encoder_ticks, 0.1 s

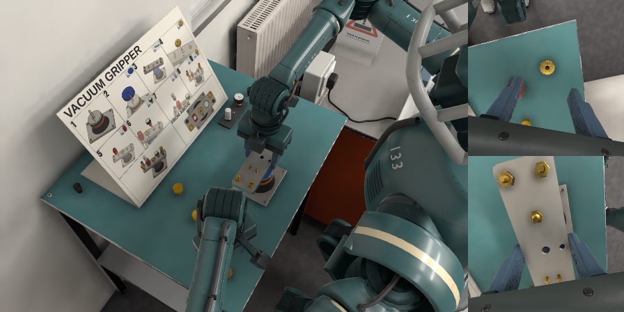R joints 104 10 -106 102 -79 74 -8, 378 26 109, 0 0 -100, -99 -11 0, 56. L joints 95 75 -98 138 88 -87 43, 302 267 107, 0 0 -100, 34 94 0, 60. Torso joints 372. Base. Camera 121 498 892, 33 -46 -82, -81 -59 1
3229,2161,841,3207,1151,2890,1960,56,3126,2903,931,3618,3053,1058,2534,60,372,0,0,2048

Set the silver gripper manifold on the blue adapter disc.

3228,2161,840,3207,1150,2889,1960,46,3126,2903,931,3618,3053,1058,2534,60,372,0,0,2048
